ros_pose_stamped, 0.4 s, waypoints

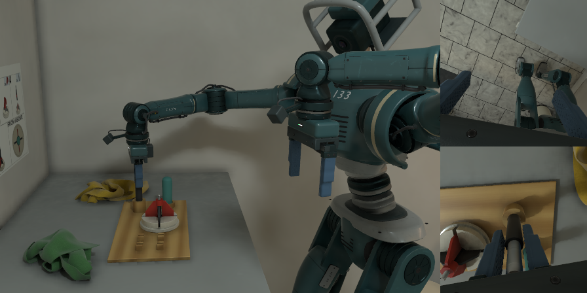R 565 -303 955, 0 0 -100, -4 -100 0, 26. L 315 272 1128, 0 0 -100, 0 -100 0, 110. Base. Camera 723 994 1401, -29 -92 -25, -95 30 1
right_pose: {position: {x: 0.5652, y: -0.3029, z: 0.9546}, orientation: {x: 1.000, y: -0.022, z: 0.001, w: 0.001}}
right_gripper: {position: 0.0255}
left_pose: {position: {x: 0.3153, y: 0.2724, z: 1.1280}, orientation: {x: 1.000, y: 0.000, z: 0.000, w: 0.000}}
left_gripper: {position: 0.1100}
base: {forward: 0.0000, left: 0.0000, turn_left: 0.000}

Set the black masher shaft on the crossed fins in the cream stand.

right_pose: {position: {x: 0.5652, y: -0.3029, z: 0.9646}, orientation: {x: 1.000, y: -0.027, z: 0.001, w: -0.001}}
right_gripper: {position: 0.0102}
base: {forward: -0.0001, left: -0.0001, turn_left: 0.000}
